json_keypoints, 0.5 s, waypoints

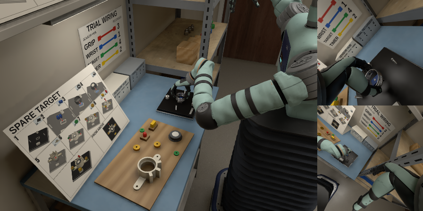R 267 -184 434, -34 7 -94, 92 -19 -34, 81, tips 13 -10 103, 18 89 104, 3 90 105. L 474 -29 49, 0 0 -100, -100 5 0, 42, tips 13 -11 104, 20 -65 105, 6 -65 105. Base. Camera 274 894 712, 26 -75 -61, -95 -32 0
{"right": {"points": [307.0, -192.3, 546.2, 220.4, -174.0, 450.9, 312.8, -193.3, 416.2], "thumb": [12.6, -10.4, 103.3], "index": [17.8, 89.1, 104.2], "middle": [3.4, 89.6, 105.2]}, "left": {"points": [474.4, -28.7, 168.7, 443.3, -27.0, 48.8, 504.8, -30.1, 48.6], "thumb": [12.6, -11.1, 104.5], "index": [19.9, -65.0, 105.1], "middle": [6.0, -65.5, 105.3]}, "base": [0.0, 0.0, 0.000]}

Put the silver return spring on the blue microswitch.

{"right": {"points": [307.0, -192.1, 546.2, 220.4, -173.9, 450.9, 312.8, -193.3, 416.2], "thumb": [12.6, -10.2, 103.3], "index": [17.8, 89.0, 104.3], "middle": [3.4, 89.4, 105.3]}, "left": {"points": [474.3, -28.6, 160.9, 450.5, -27.6, 41.0, 497.4, -29.9, 40.9], "thumb": [13.8, -25.2, 102.4], "index": [19.1, -58.7, 104.2], "middle": [6.0, -57.5, 103.3]}}
